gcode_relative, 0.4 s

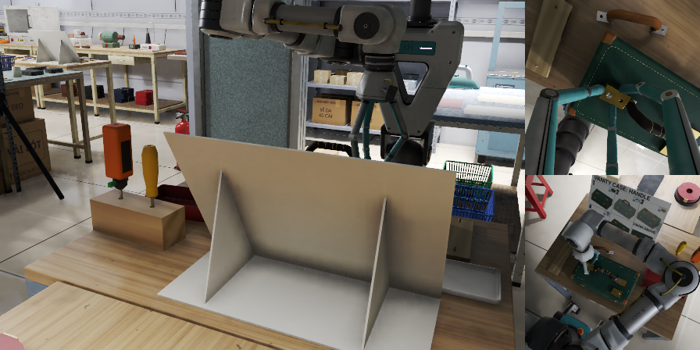R 391 -1 909, 0 0 -100, 4 -100 0, 29, tips 0 -22 199, 18 9 199, -18 9 199. Camera 1371 243 1222, -84 -43 -32, -46 89 1

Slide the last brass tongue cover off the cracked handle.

G91 G1 X-0.3 Y-0.5 Z8.4 A0.0 B0.0 C0.0 S13.7
M100 (middle) 0.3 1.0 -0.1
